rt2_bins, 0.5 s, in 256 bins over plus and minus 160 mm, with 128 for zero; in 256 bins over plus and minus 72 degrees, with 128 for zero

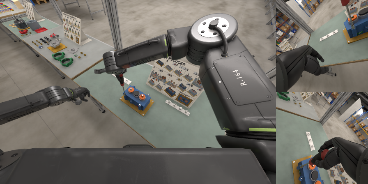R 502 110 1149, 0 0 -100, 100 4 0, 26, tips 13 19 104, 20 56 105, 6 59 105, -8 34 48, -18 34 44. L 421 324 1042, 0 0 -100, -99 17 0, 10, tips 13 -24 105, 13 -56 106, 5 -37 62, -9 -34 55, -18 -33 50. Base. Head 0 56. Camera 125 3 1552, 56 0 -83, 0 -100 0

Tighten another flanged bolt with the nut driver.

0 126 122 126 128 128 128 225 129 135 125 127 124 127 128 125 127 127 129 127 128 129 127 128 128 128 128 128 128 225 128 128 128 128 128 128 128 128 128 128 128 128 128 128 128 128 128 128 128 128
